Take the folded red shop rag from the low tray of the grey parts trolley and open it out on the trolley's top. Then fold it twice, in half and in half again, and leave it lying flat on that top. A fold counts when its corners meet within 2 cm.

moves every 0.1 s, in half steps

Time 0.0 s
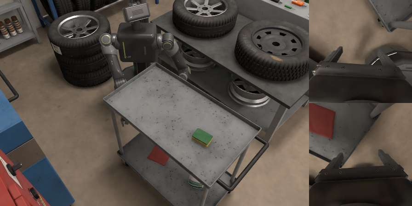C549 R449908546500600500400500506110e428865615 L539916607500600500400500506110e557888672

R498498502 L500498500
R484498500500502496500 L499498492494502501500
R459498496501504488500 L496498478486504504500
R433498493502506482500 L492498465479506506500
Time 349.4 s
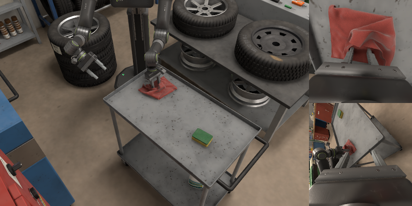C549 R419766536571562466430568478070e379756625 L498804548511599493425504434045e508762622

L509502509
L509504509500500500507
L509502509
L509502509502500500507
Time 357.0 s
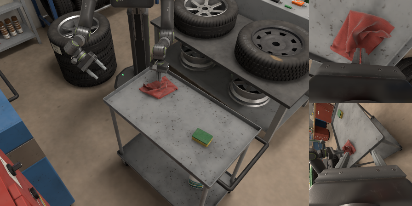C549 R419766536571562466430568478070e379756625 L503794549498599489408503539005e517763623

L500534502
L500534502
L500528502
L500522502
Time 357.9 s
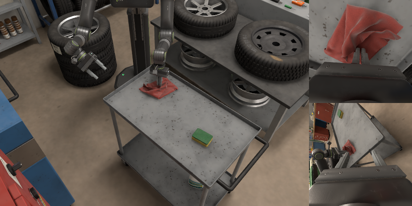C549 R419766536571562466430568478070e379756625 L503802549498599489408503539005e517764625

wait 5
L500500502
L500504502
L500504502
L500504502
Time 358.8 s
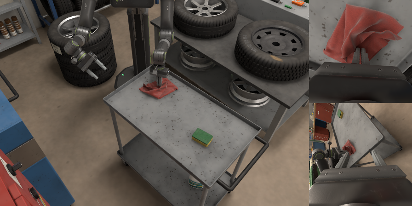C549 R419766536571562466430568478070e379756625 L503803549498599489408503539005e516764625

L500504502
L500504502500500500507
L502504502
L502504502
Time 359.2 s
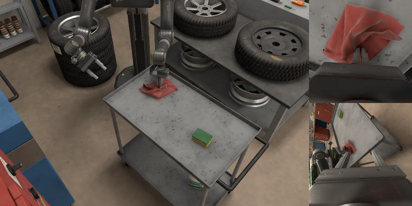C549 R419766536571562466430568478070e379755625 L503804549498599489408503539005e516764625

hold
hold
hold
L502504502500500500508
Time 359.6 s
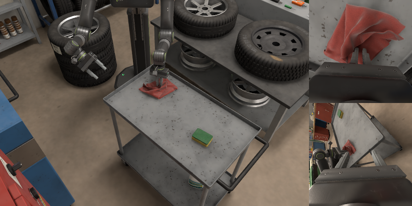C549 R419766536571562466430568478070e379755625 L503804548498599489408503539012e517764625

L504504502
L506502501500500500506
L508502499
L510504499500500500507
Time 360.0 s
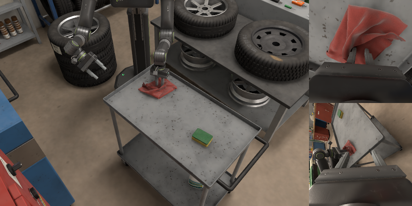C549 R419766536571562466430568478070e379755625 L504804548498599489408502539026e517764625

L510502499
L510502501500500498507
L510502499
L510504499500500500506
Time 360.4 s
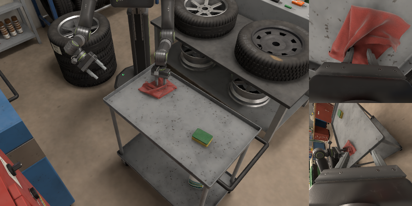C549 R419766536571562466430568478070e379755625 L505804547498599489408503539040e518764624

L510504499
L510502501500500498507
L510502499
L510504499500500500506
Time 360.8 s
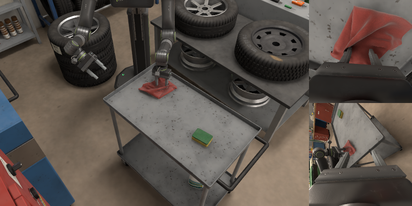C549 R419766536571562466430568478070e379755625 L507804547498599490408503539053e520763624

L510504499
L510502501500500498507
L512502499
L510502499500500498507
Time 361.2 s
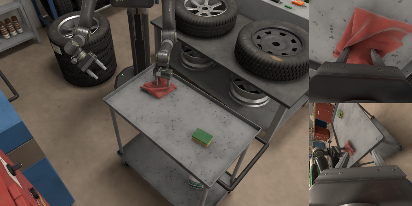C549 R419766536571562466430568478070e379756625 L509804546498599490408502539066e521763623

L510504499
L508504501498500500506
L510502501
L510504499500500498507
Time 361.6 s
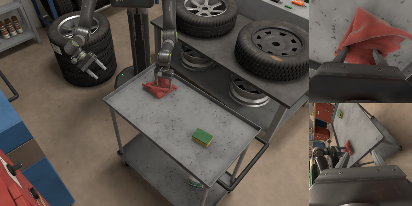C549 R419766536571562466430568478070e379756625 L510804546498599489408502539079e523763623

L510504499
L510504501500500498506
L512502499
L512504499500500498507
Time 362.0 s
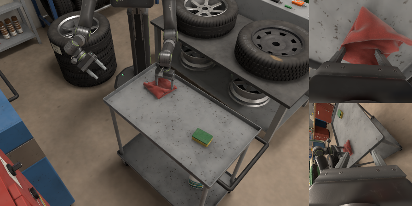C549 R419766536571562466430568478070e379755625 L511804545498599490408502539092e524762622

L510504499
L508502501
L510502499
L510502499
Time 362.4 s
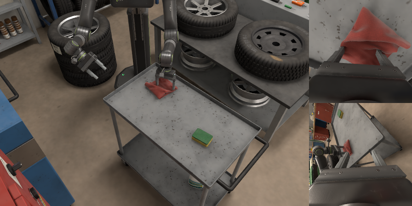C549 R419766536571562466430568478070e379755625 L513804544498599490408502539099e525762621

hold
hold
hold
L502490504
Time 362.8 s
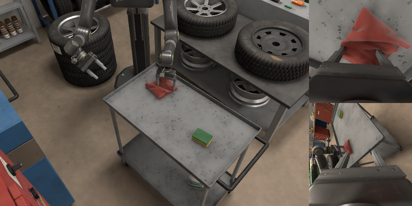C549 R419766536571562466430568478070e379755625 L513803544498599490408502539099e525762621

L502476504
L502464502
L500456500500498500500
L492450499498494502500
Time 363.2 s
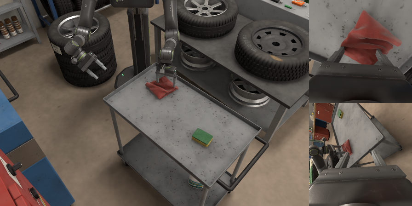C549 R419766536571562466430568478070e379756625 L513795544498599489408503538099e526761620

L483448496498488504500
L473454491499480506500
L464462488497474510500
L460468488497472510500
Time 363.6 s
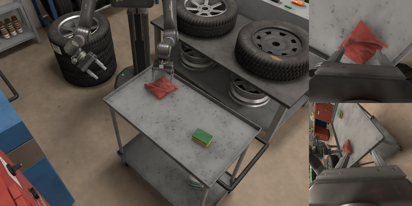C549 R419766536571562466430568478070e379756625 L507786541494599487403497522099e523758616

L462468488497474508500
L469472489497478508500
L477478490499482508500
L487486495498490504500
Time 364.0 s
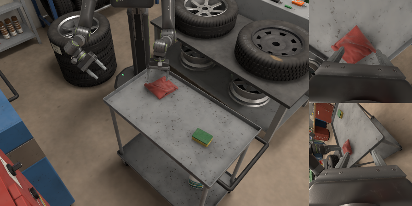C549 R419766536571562466430568478070e379756625 L501781539491598485401492508099e520756613

hold
hold
hold
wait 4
L509506509502508498468
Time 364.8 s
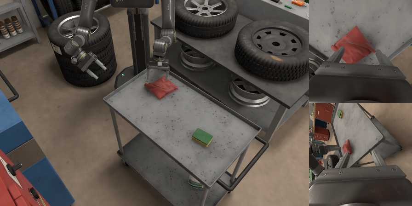C549 R419766536571562466430568478070e379756625 L500781539491598484401492507099e519756613

L520512516504518498500
L529514523506526495500
L533516527507532493500
L535520526507534493500
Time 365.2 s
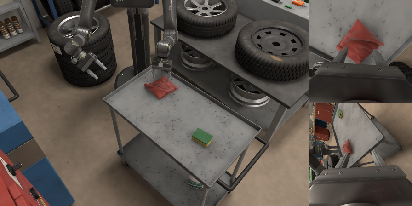C549 R419766536571562466430568478070e379756625 L507785544493599491404495528071e523758615

L535522526507534493500
L537520526507534493500
L535520526508534495500
L535520528508534495500
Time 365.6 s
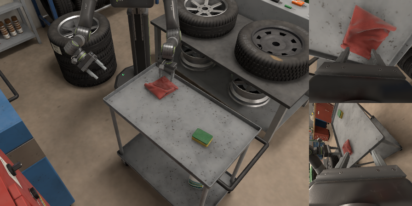C549 R419766536571562466430568478070e379756625 L515790549495600498415497553067e528759618

L535520526505532493500
L526526519503522494500
L515534510504512496500
L505536506502506500500
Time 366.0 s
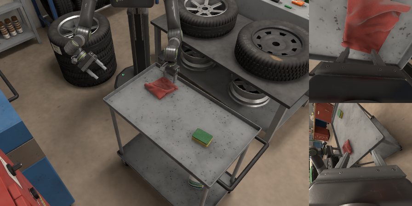C549 R419766536571562466430568478070e379756625 L520796552499600501424498565067e531761621

L500534504500502500500
L500528502
L500522502
L500512502
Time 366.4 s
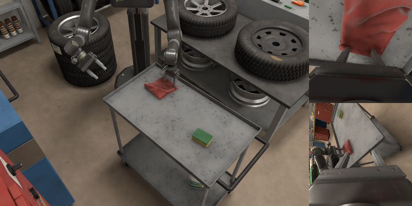C549 R419766536571562466430568478070e379756625 L520803552499600502424498565067e530762623

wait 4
L498496502
hold
hold
hold
L500500500
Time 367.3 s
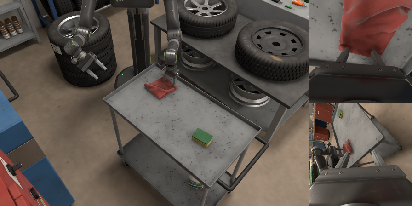C549 R419766536571562466430568478070e379756625 L520803552499600501424498565067e530762623

hold
L500502502
L500502502
L500502502
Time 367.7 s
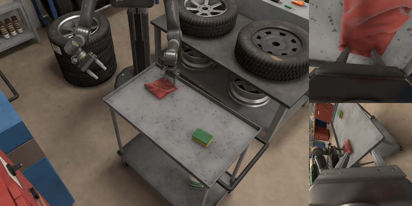C549 R419766536571562466430568478070e379756625 L520803552499600501424498565067e530762623

L500502502
L498502502498502500503
L498502504
L500502504500500500506
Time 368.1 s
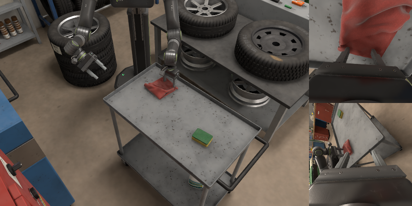C549 R419766536571562466430568478070e379756625 L519804552499600500425499566067e530763624

L500502504500502500500
L498502504500504500504
L499502506500504500500
L499502506500504500504
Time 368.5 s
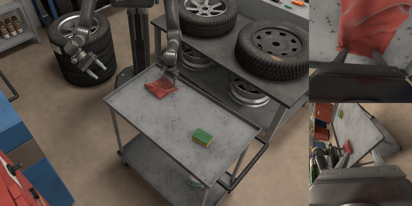C549 R419766536571562466430568478070e379756625 L519804553499600500426499567077e529763624

L499502508502504500500
L499502508502504500500
L499504508
L501504506500502500500
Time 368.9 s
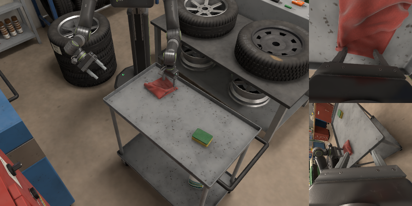C549 R419766536571562466430568478070e379755625 L519804553499600501428499569081e529763625

hold
hold
L500490504
L500474504500500502497
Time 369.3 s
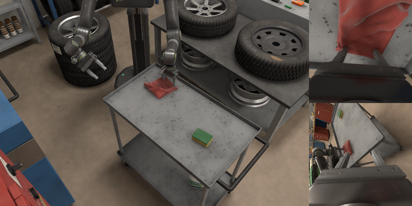C549 R419766536571562466430568478070e379756625 L519803554499600501428499570081e529763625

L500460502500494500500
L496458502500488500495
L490472501498478500500
L486488500498468500500
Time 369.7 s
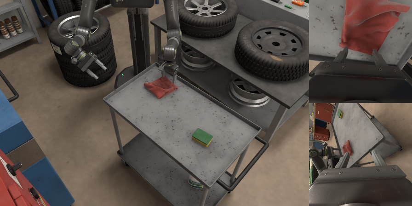C549 R420766536571562466430568478070e379756625 L518796554499600500424499565076e529763623

L484494500498464500496
L486496500498466498493
L486496500498466498500
L484496500498464500496
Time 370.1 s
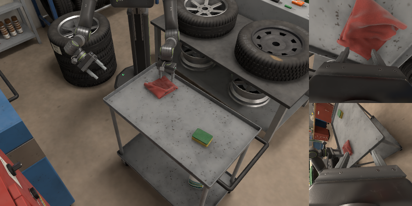C549 R419766536571562466430568478070e379756625 L514795553500600498408501539069e526763623

L484496500498464500500
L484496500498466498496
L486496500498466498500
L486496500498464500497
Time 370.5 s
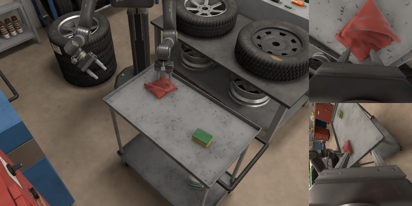C549 R419766536571562466430568478070e379756625 L511795553501600497401502512061e522763623

L486496500498464500500
L484498500498466500496
L486498502498466498500
L486496502496464498496
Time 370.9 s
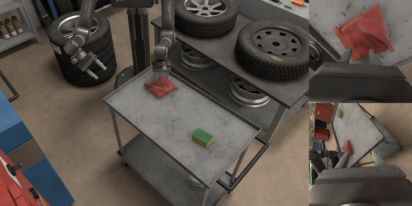C549 R419766536571562466430568478070e379756625 L508794552502600496401502488054e518763623

L484496500496464500500
L486496500498466500497
L486496500498466500500
L486496502498464500496
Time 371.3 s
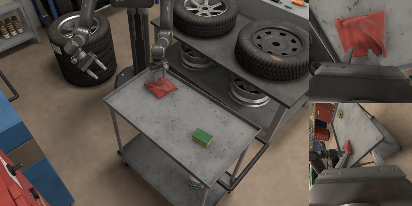C549 R419766536571562466430568478070e379756625 L504794552504600495409502458047e515763623

L486496502498464498500
L486496500498466498496
L486496500498466500500
L486496500498464500497
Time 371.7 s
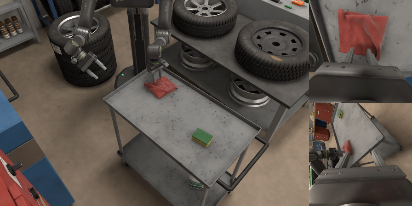C549 R419766536571562466430568478070e379756625 L501793551506600495424501435039e511762622

L486496502498466500500
L488496501498468500497
L490498501498472498500
L492498501498478498500
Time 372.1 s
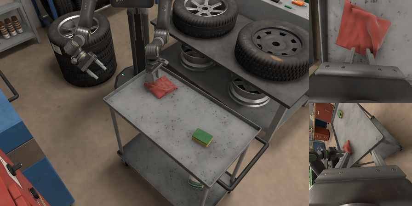C549 R419766536571562466430568478070e379756625 L498793551508600495443501418033e508762622

L494496503498488500500
L498498502
hold
hold
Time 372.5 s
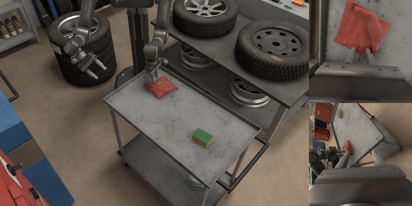C549 R419766536571562466430568478070e379756625 L497793551509600495447500415033e507761622

hold
hold
L498506504504498500500
L496516504510498497500
L494524503514500496500
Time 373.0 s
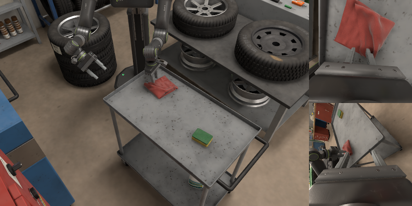C549 R419766536571562466430568478070e379756625 L496795552510600499448504415033e507761621

L494526503512498497500
L496522504506498499500
L498516504502500500500
L500514504
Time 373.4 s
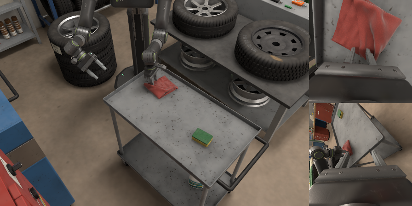C549 R419766536571562466430568478070e379756625 L495800552511599505449510415033e506760619

L502512502
L502506502
hold
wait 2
L500500502
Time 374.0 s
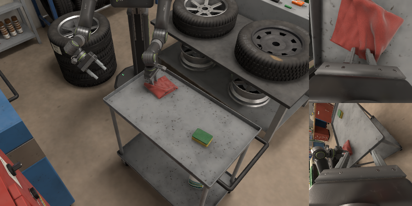C549 R419766536571562466430568478070e379756625 L495802552511599505449510415033e506760620

hold
L502502502
hold
hold
L500500502
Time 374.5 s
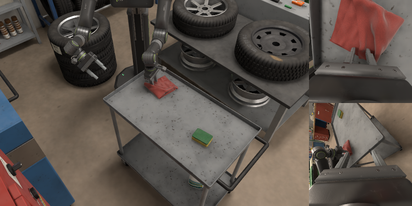C549 R419766536571562466430568478070e379756625 L495802552511599505449510415033e506760620

L500502502
hold
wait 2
L500500502
L500502502
